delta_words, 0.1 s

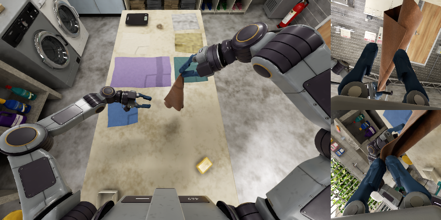R 64 300 257, -71 69 15, 60 71 -38, 1. L -85 491 232, 95 31 -5, 6 0 100, 24. Base. Head 0 69. Camera 1529, 0 93 36, 100 0 0

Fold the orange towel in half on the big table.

R left 6 near 22 ccw 2 close 1 L right 2 down 2 near 3 cw 10 B500500500
